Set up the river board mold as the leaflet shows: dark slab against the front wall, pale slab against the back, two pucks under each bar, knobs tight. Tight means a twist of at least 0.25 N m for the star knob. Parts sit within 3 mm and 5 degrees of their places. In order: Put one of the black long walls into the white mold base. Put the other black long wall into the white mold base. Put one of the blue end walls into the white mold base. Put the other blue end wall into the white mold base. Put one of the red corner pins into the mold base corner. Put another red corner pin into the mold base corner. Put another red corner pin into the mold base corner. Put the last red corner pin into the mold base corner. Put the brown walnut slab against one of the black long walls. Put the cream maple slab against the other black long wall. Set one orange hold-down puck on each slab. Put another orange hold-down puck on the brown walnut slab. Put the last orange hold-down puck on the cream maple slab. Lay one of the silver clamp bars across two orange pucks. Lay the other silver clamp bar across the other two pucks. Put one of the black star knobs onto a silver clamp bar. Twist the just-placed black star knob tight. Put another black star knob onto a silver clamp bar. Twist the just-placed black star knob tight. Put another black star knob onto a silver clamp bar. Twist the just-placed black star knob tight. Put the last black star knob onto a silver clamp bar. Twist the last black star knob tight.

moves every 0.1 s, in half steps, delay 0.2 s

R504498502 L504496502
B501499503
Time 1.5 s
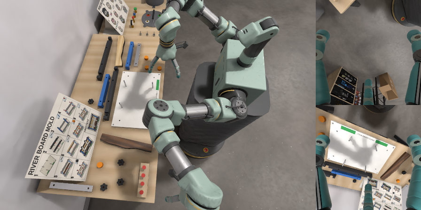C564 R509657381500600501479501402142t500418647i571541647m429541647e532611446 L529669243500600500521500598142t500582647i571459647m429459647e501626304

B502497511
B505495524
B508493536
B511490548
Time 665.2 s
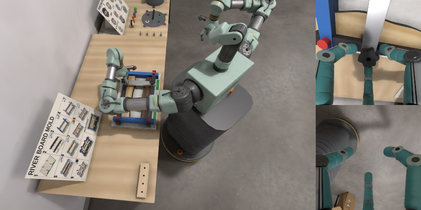C564 R587705486499600500591501541064t500460647i535520647m465520646e658650485 L441723406500600500560500420046t500531647i527485647m473484646e438683339

Lt500495500i495503500m504503500
Lt500495500i495503500m504503500
Lt500495500i495503500m504503500
Lt500500499i500500499m504502500
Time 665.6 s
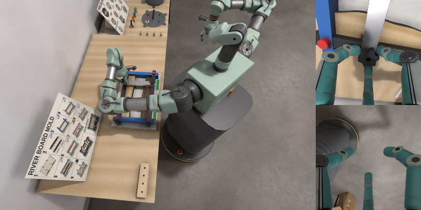C564 R587705486499600500591501541064t500460647i535520647m465520646e658650485 L441723406500600500560500420034t500525647i521488647m478487647e438683339

Lt500494498i493504497m506503498
Lt500481491i477513487m521512488
Lt500475487i470518480m528516481
hold
Lt500477488m527515483
Li472517481
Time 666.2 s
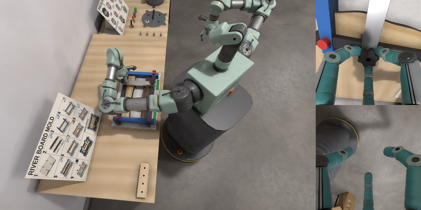C564 R587705486499600500591501541064t500460647i535520647m465520646e658650485 L441723406501600500560500420028t500522646i519489646m481489646e438683339

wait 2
L501496498500526500500
L501496498500554500500
L501494498500576500500
L500494500502582501500
L500494500502582501500
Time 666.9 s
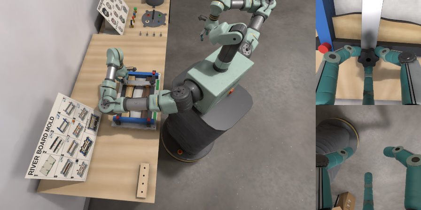C564 R587705486499600500591501541064t500460647i535520647m465520646e658650485 L441723406501600500546500411028t500522646i519489646m481489646e438683338

L498496499502582501500
L501496498500582500500t500474486i469520478m530517479
L501496498500584500500t500471484i466522474m533518476
L501496498500584500500t500469481i463523469m536520471
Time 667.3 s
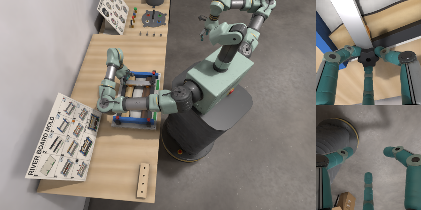C564 R587705486499600500591501541064t500460647i535520647m465520646e658650485 L441723406501600500500500400028t500522646i519489646m481489646e437679337

L501496498500584500500t500471483i465522473m534519474
L501496498500582500500t500477488i471518480m527515482
L501496498500582500500t500478489i472518482m526515483
L501496498502582501500
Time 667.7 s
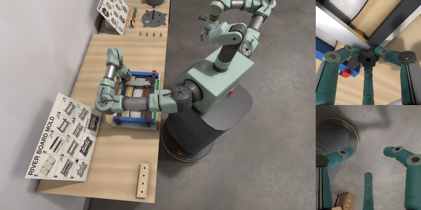C564 R587705486499600500591501541064t500460647i535520647m465520646e658650485 L440723406501600500454500411027t500522646i519489646m481489646e437676337

L501496498502584501500i472518481
L501496498502584501500
L499494497500584500500
L498494499500582500500
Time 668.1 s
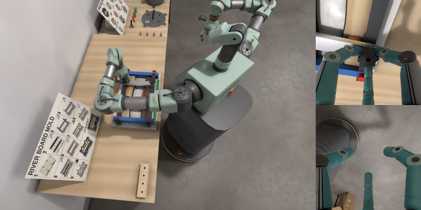C564 R587705486499600500591501541064t500460647i535520647m465520646e658650485 L440723406500600500418500442028t500522646i519489646m481489646e436673336

L499494497500582500500
L499496497500582500500t500475486i469520477m530517479
L499496497502584501500t500472484i466522473m533519475
L499496497500584500500t500469481i463524469m536521471
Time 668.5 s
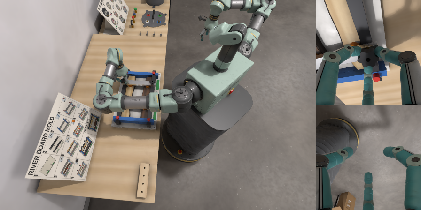C564 R587705486499600500591501541064t500460647i535520647m465520646e658650485 L440723406501600499401501486028t500522646i519489646m481489646e436670336

L499496497502584501500t500469482
L501494498500582500500
L501494498502582501500
L501494498500582500500
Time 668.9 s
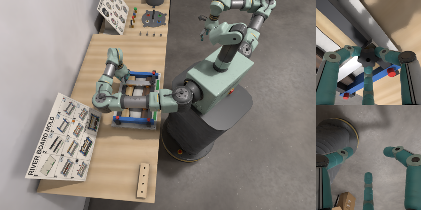C564 R587705486499600500591501541064t500460647i535520647m465520646e658650485 L440723406500600499404501528027t500521646i519489646m481489646e436667336

L500496500500584500500t500472484i465522473m533519475
L501496498500584500500t500477488i471520479m528516481
L499494497500584500500t500474486i467521475m531518477
L499494497502582501500i468521476m531518478
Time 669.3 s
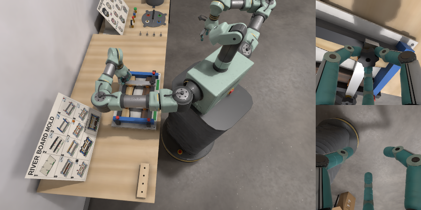C564 R587705486499600500591501541064t500460647i535520647m465520646e658650485 L440723406500600499427501568027t500521646i519489646m481489646e436665336

L499494497500582500500m532518477
L499494497500582500500t500471483i465523471m535520473
L499494497500584500500t500470482i463524469m536521471
L499494497501584498500
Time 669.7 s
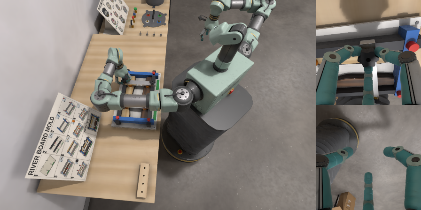C564 R587705486499600500591501541064t500460647i535520647m465520646e658650485 L440723406500600499467501594027t500521646i519489646m481489646e436662336

L499494497503584499500i465523471
L501494498500582500500
L500492500502582501500
L500494500500582500500
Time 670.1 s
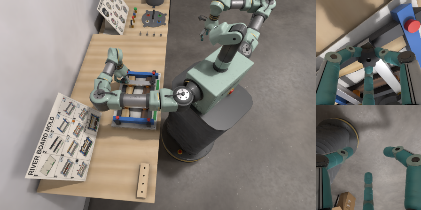C564 R587705486499600500591501541064t500460647i535520647m465520646e658650485 L440723406500600499514501599023t500520645i516490645m483491645e436660336

L501494498500584500500t500474485i468521475m532517476
L500494500500584500500t500473484i467521473m533518474
L500494500500584500500t500472483i466522471m535518472
L500494500500584500500
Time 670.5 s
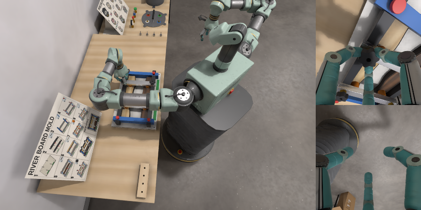C564 R587705486499600500591501541064t500460647i535520647m465520646e658650485 L441723406500600500558500582023t500520645i517491645m483491645e436658336

L501494498502584501500
L501494498502584501500
L501494498500582500500
L500496500500582500500
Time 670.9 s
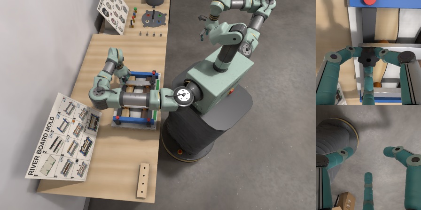C564 R587705486499600500591501541064t500460647i535520647m465520646e658650485 L441723406499600500591501540023t500520645i516490645m483491645e436656336

L500496500500584500500
L501496498500584500500
L501498498500494500500i468524472
hold
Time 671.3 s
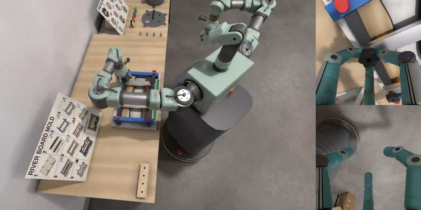C564 R587705486499600500591501541064t500460647i535520647m465520646e658650485 L441723407500600500600500495023t500520645i515489645m481493645e436654337

Li471525473m539514472
hold
Li467522472m535518472
hold
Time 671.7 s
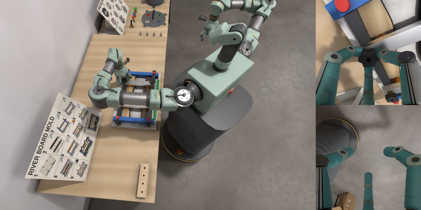C564 R587705486499600500591501541064t500460647i535520647m465520646e658650485 L441723406500600500600500503023t500520645i517491646m483490645e436654337

L500498500500506500500
L500498500500512500500
L500498500500518500500
L501498498500520500500
L501498498500522500500
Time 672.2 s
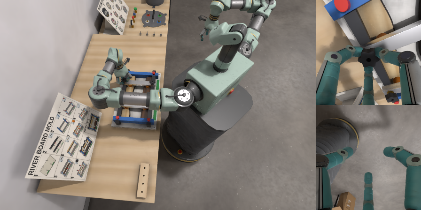C564 R587705486499600500591501541064t500460647i535520647m465520646e658650485 L441723406500600500600500501023t500520645i517491646m483491645e436654337

L501498498500522500500
L501498498500522500500
L501498498500522500500
L501498498500520500500i470525472m538514472
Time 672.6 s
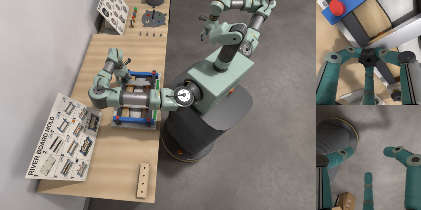C564 R587705486499600500591501541064t500460647i535520647m465520646e658650485 L441723406500600500600500491023t500520645i515490645m482492645e436654337

L502498496500516500500
L500498496500512500500
L500498496500510500500i472527472m540513471
L500498496500510500500
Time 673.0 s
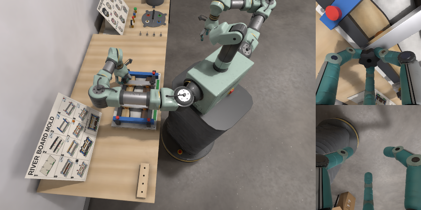C564 R587705486499600500591501541064t500460647i535520647m465520646e658650485 L441723407500600500598500479023t500520645i514488645m480493645e436654337

hold
L500498496500508500500i472528472m540512471
L500498496500510500500
L500498496500510500500
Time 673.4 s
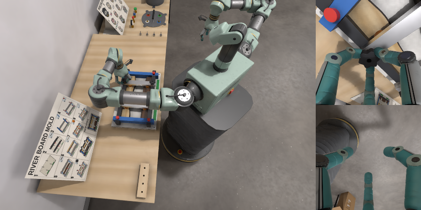C564 R587705486499600500591501541064t500460647i535520647m465520646e658650485 L441723407500600500597500475023t500520645i514489645m480493645e436653337

L500496496500510500500
L500496496500510500500i472528472m540511471
L500496496500510500500
L499498497500510500500
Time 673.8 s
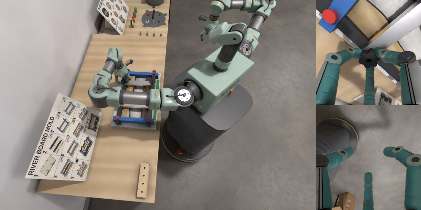C564 R587705486499600500591501541064t500460647i535520647m465520646e658650485 L441723407500600500596500472023t500520645i514489645m480493645e436653337

L499498497500510500500
L499498497500510500500t499472483i472529472m541510471
L499498497500500500500
hold
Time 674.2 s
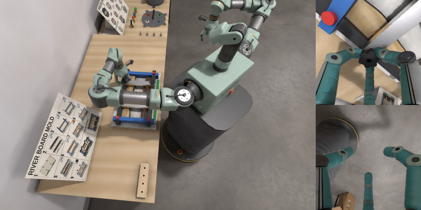C564 R587705486499600500591501541064t500460647i535520647m465520646e658650485 L441723407500600500595500468023t500520645i514489645m480493645e436653337

Lt499471483i473530472
hold
hold
L501496498t499475486i475526477m537509476
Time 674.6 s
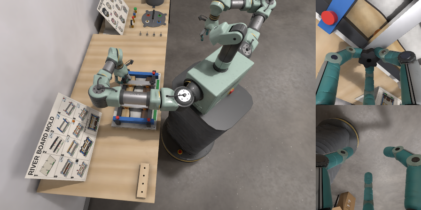C564 R587705486499600500591501541064t500460647i535520647m465520646e658650485 L441723407500600500595500469023t500520645i515490645m481492645e436653337

Lt500489496i488511493m516506493
Lt500501500i500500501m500500501
Lt500502500i501499500m499499500
Lt500502499i503499499m499498499
L502498496t500503499i503499499m498497499
Lt500511500i513495500m492492500
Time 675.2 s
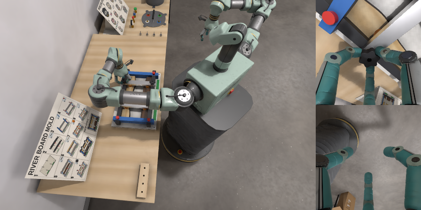C564 R587705486499600500591501541064t500460647i535520647m465520646e658650485 L441723407500600500595500468029t500523646i516488646m478492646e436653337

Lt500513501i513494501m490491501
Lt500508501m493494501
hold
L501496498
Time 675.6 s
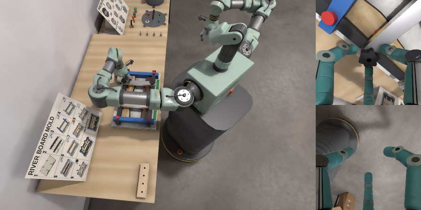C564 R587705486499600500591501541064t500460647i535520647m465520646e658650485 L441723407500600500595500468051t500535646i528483646m471484646e436653337

L501488498i501500500m500499500
L500476500
L501460498
L501448498t500501500i501500500m499499500
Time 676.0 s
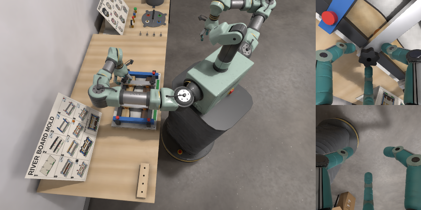C564 R587705486499600500591501541064t500460647i535520647m465520646e658650485 L441723407500600500595500468055t500536647i530482646m469483646e436653337

L508440502
L518436509500496500500t500504500i504498500m496498500
L540442523500492500500t500508500i507496500m493496500
L561450539500486500500t500504500i504498500m497498500
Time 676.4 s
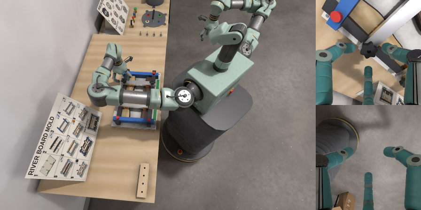C564 R587705486499600500591501541064t500460647i535520647m465520646e658650485 L441714407500600500595500468057t500536647i531482646m468482646e437649337

L580458549500482500500t500510500i509495500m492495500
L588462556500480500500t500504500i504498500m496498500
L593462556500480500500t500511500i510494500m490494500
L593464556500480500500t500503500i503498500m496498500
